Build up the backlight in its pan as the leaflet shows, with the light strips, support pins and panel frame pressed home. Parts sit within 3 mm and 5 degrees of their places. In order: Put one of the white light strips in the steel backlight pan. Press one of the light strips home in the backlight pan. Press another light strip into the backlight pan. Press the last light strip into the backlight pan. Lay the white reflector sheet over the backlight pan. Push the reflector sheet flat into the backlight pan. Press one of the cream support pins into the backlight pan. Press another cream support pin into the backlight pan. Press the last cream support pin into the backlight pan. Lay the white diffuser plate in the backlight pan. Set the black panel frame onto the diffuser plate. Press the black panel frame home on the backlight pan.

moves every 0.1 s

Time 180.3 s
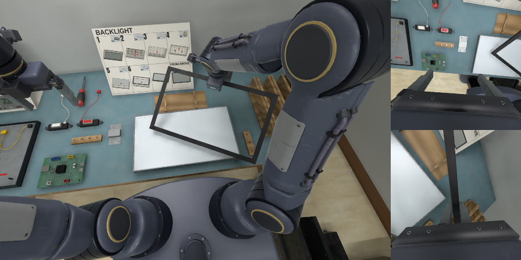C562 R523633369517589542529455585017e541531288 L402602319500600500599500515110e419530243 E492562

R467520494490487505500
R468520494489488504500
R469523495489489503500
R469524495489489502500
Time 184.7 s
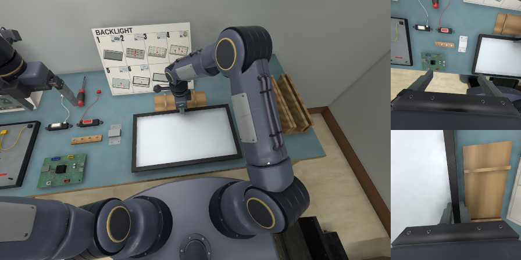C562 R486673363501600498486502599017e526561323 L402602318500600500599500515110e419530243 E492562

R501501499
R501501499
R501502499
hold
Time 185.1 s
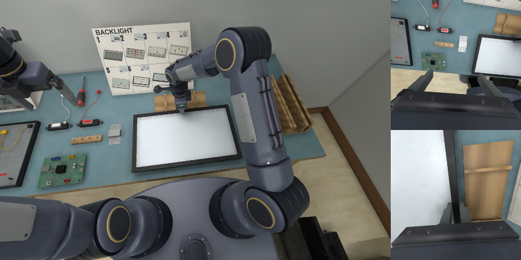C562 R486674363501600497486503599017e525562324 L402602319500600500599500515110e419530243 E492562

R501501499
hold
hold
R501499499
R501498499501500500515
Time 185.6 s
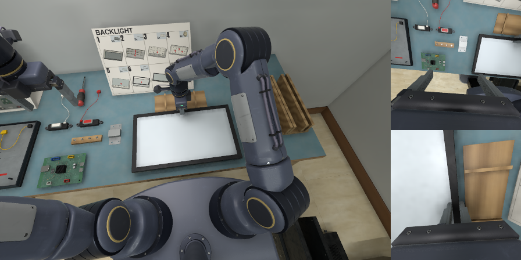C562 R486674363501600497486503599017e525562324 L402602319500600500599500515110e419530243 E492562

R501498499501500500508
hold
hold
hold
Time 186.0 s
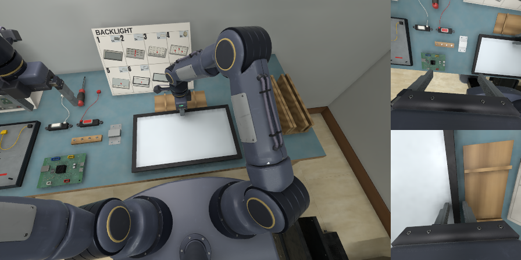C562 R486674363501600498486502599032e525562323 L402602319500600500599500515110e419530243 E492562

hold
R501499499
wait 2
R501494500501500500500
R501490500502500501475
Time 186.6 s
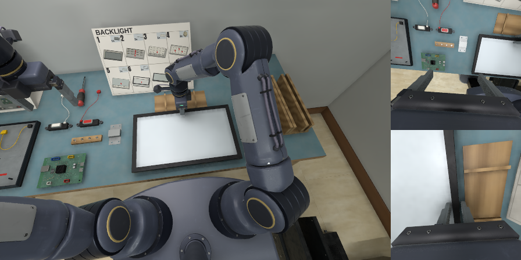C562 R486673363501600498486502599025e526561323 L402602318500600500599500515110e419530243 E492562

R501492499502500501500
hold
hold
R500499500
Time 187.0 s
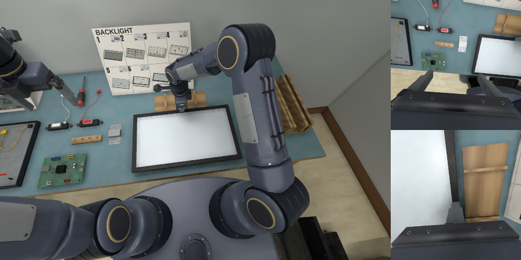C562 R486671363500600500486500599000e526559322 L402602319500600500599500515110e419530243 E492562

hold
hold
R501502499
R501505499
R501506499
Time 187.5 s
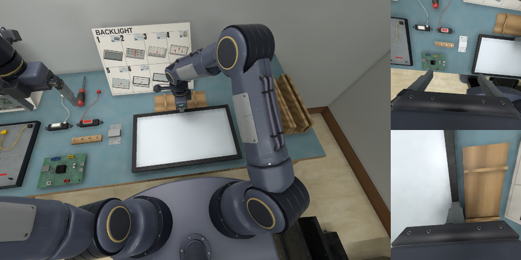C562 R486672363500600500486500599000e526560322 L402602319500600500599500515110e419530243 E492562

R501504499
R501503499
R501505499
R501506499
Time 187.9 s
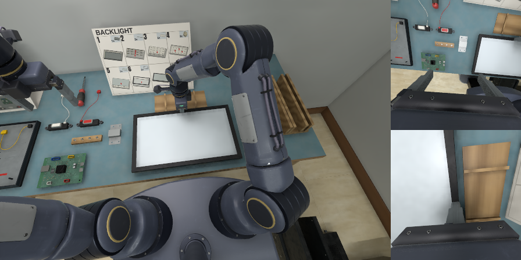C562 R486673363500600500486500599000e526560323 L402602319500600500599500515110e419530243 E492562

R501507499
R501509499
R501510499
hold
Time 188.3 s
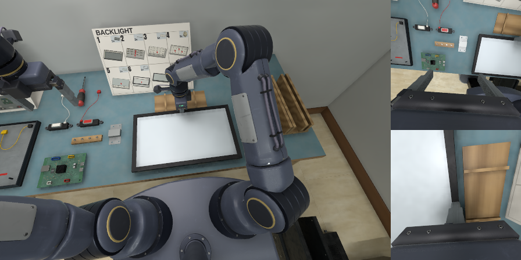C562 R485673364500600500486500599000e525561324 L402602319500600500599500515110e419530244 E492562

hold
R501507500
R501503500
R501500500
R501496498
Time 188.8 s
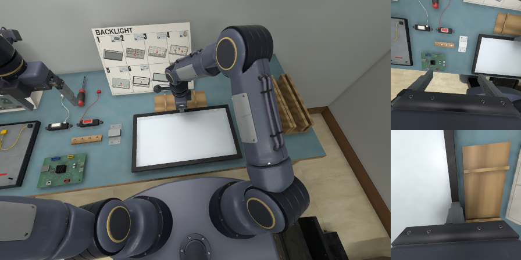C562 R486673363500600499486501599000e526561323 L402602319500600500599500515110e419530243 E492562

R502488492e500488491
R503482482
R504485468500500500500
R506492454498500500500
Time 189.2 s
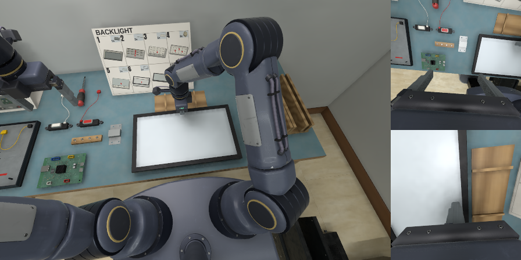C562 R487668354500600500486500599000e527554318 L402602318500600500599500515110e419530243 E492562

R507498448
R507499447497500500500
R507500449497500499500
R508500447497500499500
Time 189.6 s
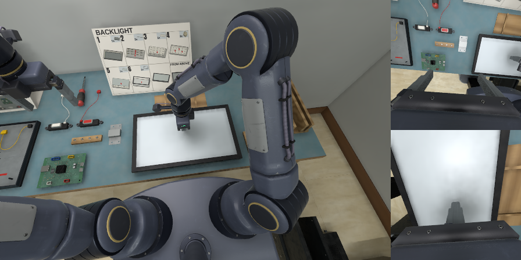C562 R489668333501600496486504599000e527547310 L402602319500600500599500515110e419530243 E492562

R508500447497500500500
R507499448497500500500
R507499448497500500500
R507500449
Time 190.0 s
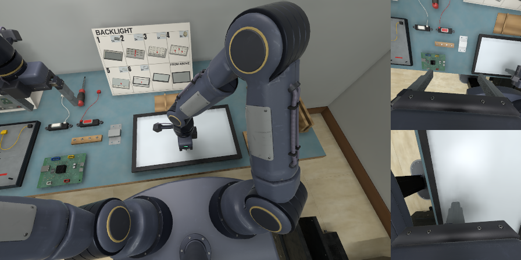C562 R492668312501600493487507599000e527541303 L402602319500600500599500515110e419530243 E492562

R507504456498500500500
R505508467
R503511481
R502510491
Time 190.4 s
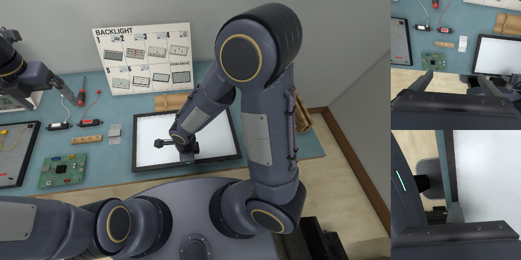C562 R493671301501600492487509599000e523540299 L402602319500600500599500515110e419530243 E492562

R502507497
R501504500500500500500
R501503500
R500503500
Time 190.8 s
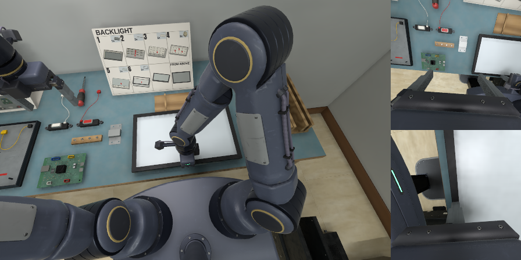C562 R494673301501600491487509599000e521541300 L402602319500600500599500515110e419530243 E492562

R501504499
R501505500
R501506500
R501507500
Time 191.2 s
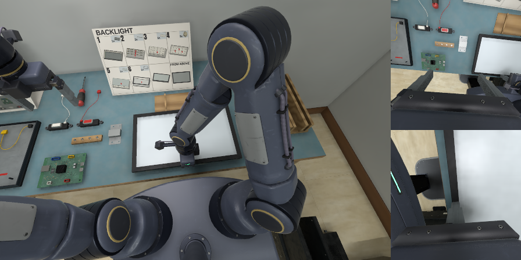C562 R494673301501600491487509599000e520542300 L402602319500600500599500515110e419530244 E492562

R501509500
R501510500
hold
R501511500
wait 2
R501508500
R501506500
R501504500
R501502500
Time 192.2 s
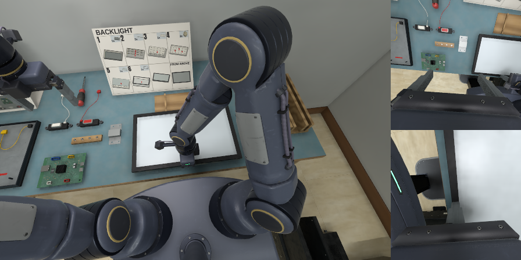C562 R494673301501600491487509599000e520542300 L402602319500600500599500515110e419530244 E492562

R501500500
R501498500501500500500
R501496500503500500500
R501495499505500501525
R501496498504500501500
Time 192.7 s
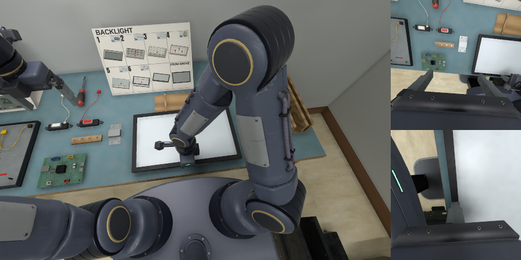C562 R494672301501600495487505599000e520540297 L402602319500600500599500515110e419530243 E492562

R501498499502500501500
hold
hold
hold
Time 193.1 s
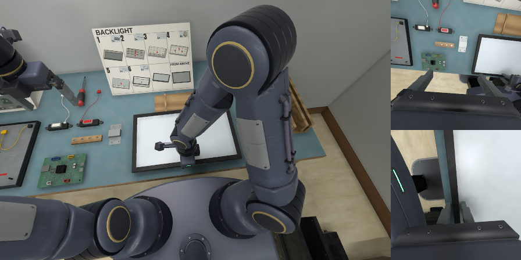C562 R494671301500600496487504599025e520539296 L402602319500600500599500515110e419530243 E492562

hold
hold
R501502499
R501504498
R501505498
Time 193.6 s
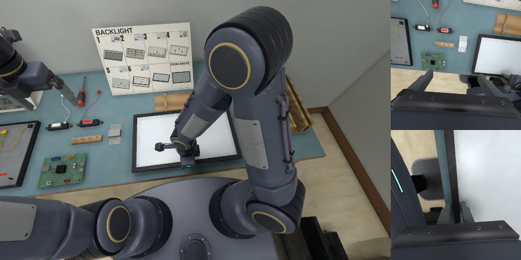C562 R494673300500600496487504599025e519540296 L402602319500600500599500515110e419530243 E492562

R501505498
R501505499
R501504499
hold
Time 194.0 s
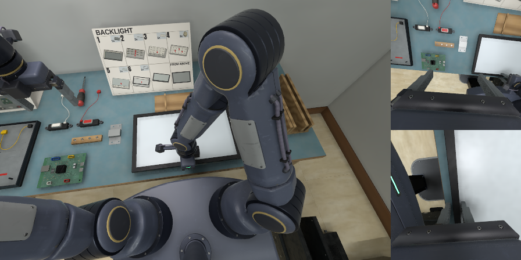C562 R494674300500600496487504599025e517541297 L402602319500600500599500515110e419530243 E492562

hold
R501500499500500500497
hold
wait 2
R501501499500500500497
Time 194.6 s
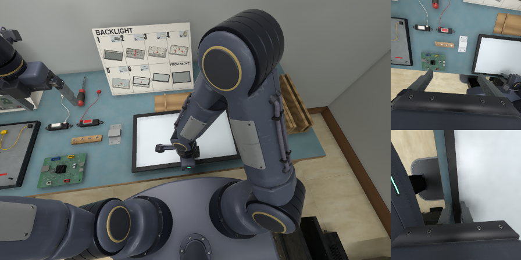C562 R494674300500600497487503599019e517541296 L402602319500600500599500515110e419530243 E492562

hold
R501500499500500500497
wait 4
R501499499500500500496
R501498499500500500509
R501497499
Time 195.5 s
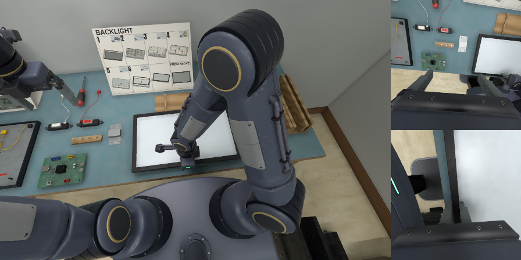C562 R494674300500600497487503599017e517541296 L402602319500600500599500515110e419530243 E492562

R501496499
hold
R501496499
R501496498
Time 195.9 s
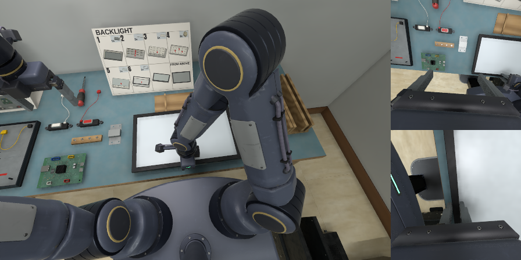C562 R494674300500600497487503599018e517541296 L402602319500600500599500515110e419530243 E492562

R501495499
hold
R501498499500500500497
hold
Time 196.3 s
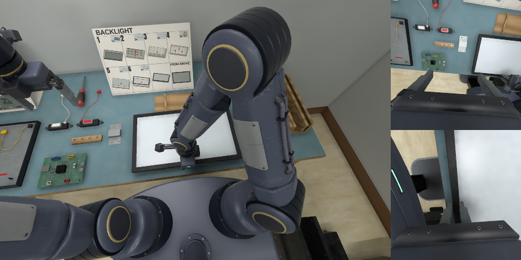C562 R494672300500600497487503599016e518540295 L402602319500600500599500515110e419530243 E492562

hold
hold
R501500499500500500497
hold
